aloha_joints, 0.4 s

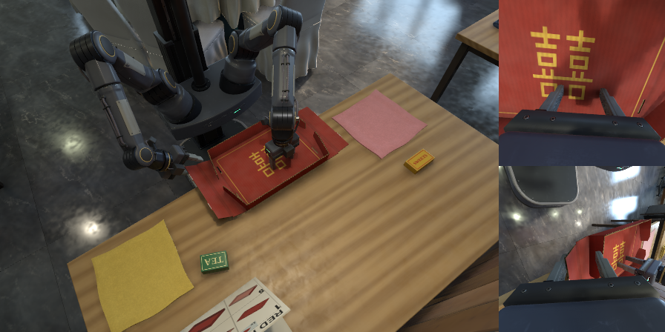R joints 17 20 -8 106 23 64 -36, 400 -247 833, 1 64 -77, 1 77 64, 52. L joints -15 53 12 73 -31 66 38, 548 25 795, 1 0 -100, 1 100 0, 70. Torso joints 379. Base. Camera 1035 -358 1706, -49 25 -83, 56 83 -8
[-0.261, 0.933, 0.212, 1.266, -0.544, 1.155, 0.660, 0.63, 0.300, 0.353, -0.146, 1.845, 0.404, 1.124, -0.637, 0.47, 0.379, 0.000, 0.000, 0.000]

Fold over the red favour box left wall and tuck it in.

[-0.256, 0.947, 0.207, 1.276, -0.548, 1.133, 0.663, 0.63, 0.286, 0.335, -0.142, 1.841, 0.400, 1.138, -0.611, 0.43, 0.378, 0.000, 0.000, 0.000]
